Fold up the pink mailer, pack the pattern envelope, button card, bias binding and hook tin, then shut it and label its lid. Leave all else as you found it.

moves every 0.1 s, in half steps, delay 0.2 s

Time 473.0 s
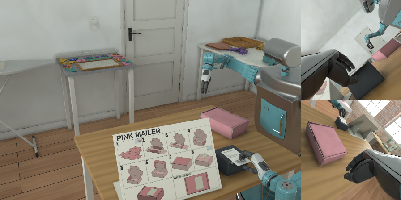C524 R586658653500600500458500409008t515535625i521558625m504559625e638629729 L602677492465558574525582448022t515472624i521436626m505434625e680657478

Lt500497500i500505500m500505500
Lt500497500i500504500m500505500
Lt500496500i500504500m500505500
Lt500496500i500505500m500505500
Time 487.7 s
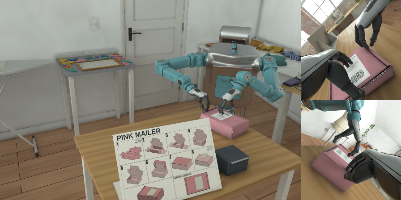C524 R582676624526591467557458430008t515535625i521558625m504558625e518638717 L610672614499600502577499563077t515505622i522412626m504412625e694657646

Rm500499502 L498504498
hold
hold
Rm500500501 L485504487i499500500
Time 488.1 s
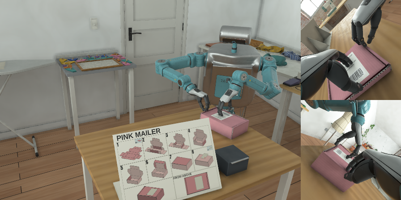C524 R582675624526591467557458430008t515535625i521558625m504558625e518638717 L610674614510599507577488562068t515495624i521412625m504412625e687652645

L468504474
L462504468
L468504472i500498500m501500500e472468500
Rm501500500 L489504489i500497500e500476494
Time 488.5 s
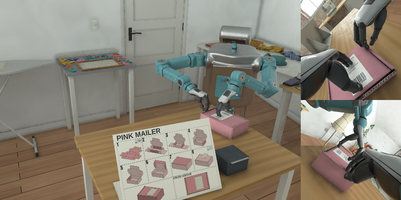C524 R582675624526591467557458430008t515535625i521558625m504558626e518638717 L606673611510599507577488562067t515495624i521414626m504412625e684650646

Rm500500499 L512504507e524498492
L529506522i501496499e540518491
L540506531m499500500
Rm500500501 L544506535i501501500
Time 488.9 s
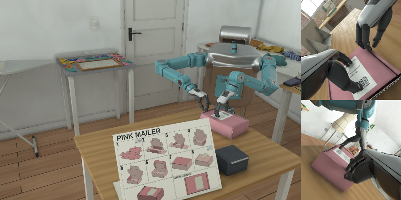C524 R582676624526591467557458430008t515535625i521558625m504558625e518638717 L605673610509599507578488562068t515495624i521410625m505412625e683646645

L547506537
L545506537i500502501
L542506533
L536506528i499503500
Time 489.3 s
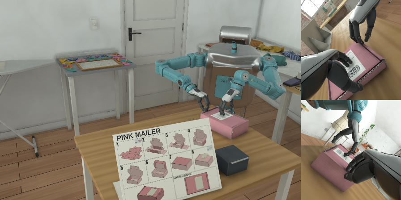C524 R582676624526591467557458430008t515535625i521558625m504558625e518638717 L615674617509599506577489562069t515495624i522409625m504412625e693651644

Rm499500502 L529506522i499504500
L517504513
Li500503500
Rm500500501 Li500503500
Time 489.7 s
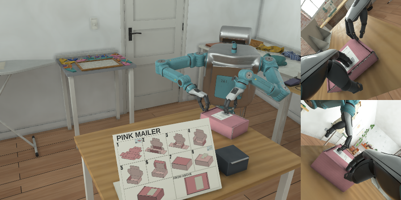C524 R582675624526591467557458430008t515535625i521558625m504558625e518638717 L622674623509599507577489562068t515495624i521411625m504412625e701655644

hold
R498510500
R498500500 L500492500i500501501
R498484500 L500480500i500500501m501499501
R494466504 L502464504498500502500i500499500
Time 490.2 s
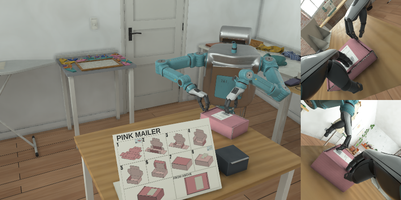C524 R582675624526591468557458430008t515535625i521558625m504558626e518638717 L622674623509599507577488562066t515495624i521414625m504412625e701655644

R493454510m500500499e495476510 L506458506496500506500i500498500
R495470510 L506472504
R498488504 Lm499501499
L500500500
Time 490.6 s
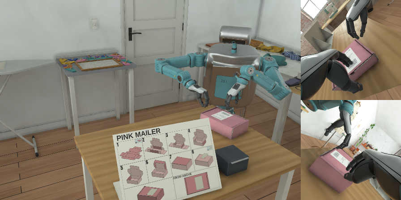C524 R581668626526591468558459429008t515535625i521558625m504558626e517635719 L623667624507600506578491562068t515495624i521413626m505411626e701652643

L500500500
hold
hold
R500488524506510502500t500495500i500505500m500505500 L531482490493500509500t500506500i500494499m500493500
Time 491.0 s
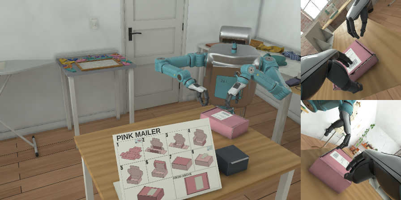C524 R581668626526591468558459429008t515535625i521558625m504558625e517634719 L623667624507600506578491562067t515495624i521412626m504412625e702652643

R501474552514520505500t500489500i500511500m500511500 L565460480487500515500t500512500i500488499m500488500
R504464566518524507500t500484500i500516500m500516500 L587448476483500521500t500515499i500488500m500484500
R502464568520524505500t500482500i500518500m500516500 L589448476483500521500t500512498i500491500m500487500
R500464568520526505500t500482500i500518500m500518500 L577456477485500517500i500495499
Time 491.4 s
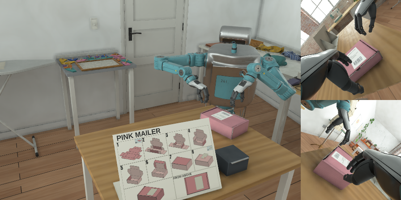C524 R581664633521594472551465422022t515529625i521565625m504565625e516632723 L631661621499600499578501563084t515503625i521403625m504404625e709652643

R500464566518526505500t500481499i500518500m500517500 L557464482489500513500i500496499
R500470558516522505500t500481500i500517500m500519500 L531480490495500508500
R501478544514516503500t500484500i500514501m500518500
R502488524510508501500t500485499i500515499m500516500
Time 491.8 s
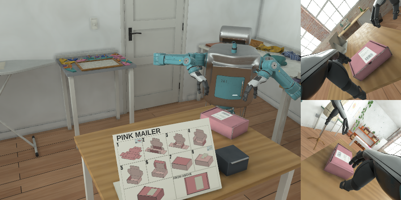C524 R581657648513597481536478410066t515507625i521588625m504587626e514627729 L645652616487599489577517562096t515512623i521397625m504394625e726653647

R501496508504502502500t500490498
hold
hold
hold
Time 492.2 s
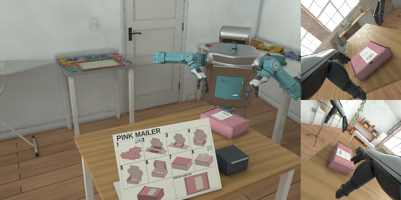C524 R581655653511598486531483407096t515489623i522605625m504605626e514625730 L646652616486598489577518562096t515512623i521395624m504394625e727653647

hold
R502500500
hold
R502500500
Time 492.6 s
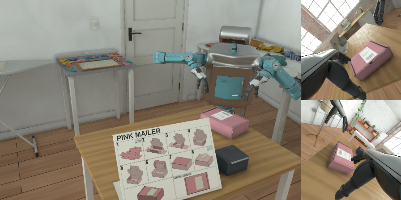C524 R581655653511598486532483407096t515488623i522605624m504606626e514625730 L646652616486598489577518562096t515512623i521395624m504394625e727653647

hold
hold
hold
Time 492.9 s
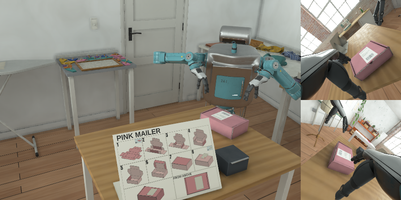C524 R581655652511598486532483407096t515488623i522605624m504606626e514625730 L646652616486598489577518562096t515512623i521395624m504394625e727653647

hold
hold
hold
hold
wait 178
done
